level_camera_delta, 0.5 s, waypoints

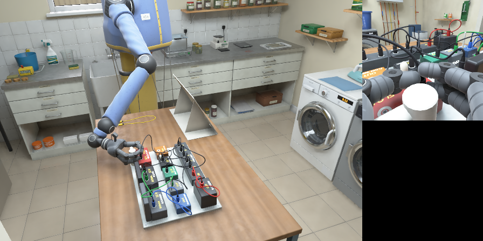R -226 784 1047, 93 11 -34, -35 6 -94, 0, tips 0 -14 160, 15 3 160, -15 13 162. Base. Camera 871, -2 50 87, 100 3 0

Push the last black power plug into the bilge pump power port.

R500504500499499499500t500505495i500501497m500495495 B500500500
